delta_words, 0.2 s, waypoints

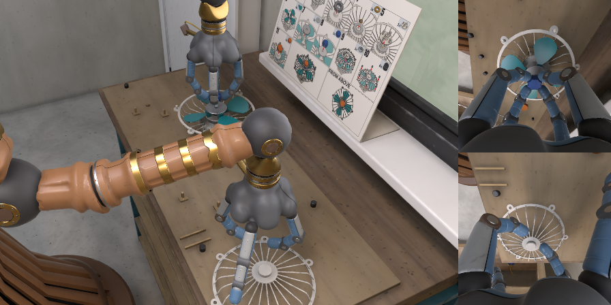R 59 735 575, 0 100 1, 94 1 -33, 39, tips 0 -29 163, 146 0 158, 0 29 163, -143 0 160. L -36 663 1003, -1 100 -1, 2 1 100, 28, tips 0 24 178, 24 0 178, 0 -24 178, -24 0 178. Base. Camera 819, 0 65 76, 100 0 0

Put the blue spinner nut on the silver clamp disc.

R right 8 down 6 near 40 tipnear 1 close 1t500500500i501500500m500500500r497500497 L right 2 down 7 near 2 ccw 2 close 15t500492496i486500493m500514493r514500493 B500500500
